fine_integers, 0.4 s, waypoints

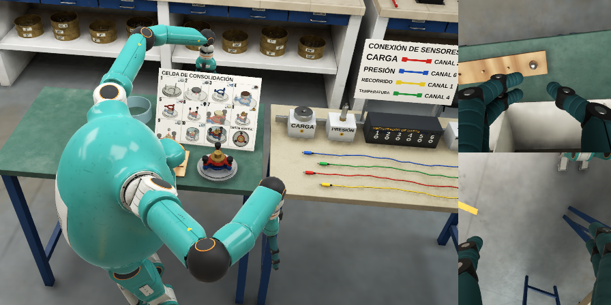R 297 -383 162, 0 0 -100, 0 100 0, 126, tips 0 -75 146, 12 74 147, -12 74 147. L 499 537 111, -2 1 -100, 78 -62 -2, 29, tips 0 24 146, 12 -22 146, -12 -22 146. Base. Camera -189 -1078 1260, 34 67 -66, 91 -42 4
29682,-38299,16155,24,-31373,-24,12610,0,-7490,14558,1152,7365,14673,-1151,7366,14673,49922,53654,11061,-28150,-13589,198,2866,0,2379,14568,1152,-2201,14631,-1151,-2192,14644,0,0,0

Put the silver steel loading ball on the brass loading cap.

29675,-38287,16167,26,-31375,-21,12610,0,-7487,14560,1152,7360,14675,-1152,7360,14675,49820,53818,6654,-28164,-13606,141,2898,0,2407,14576,1152,-2233,14640,-1151,-2223,14653,-2,2,0
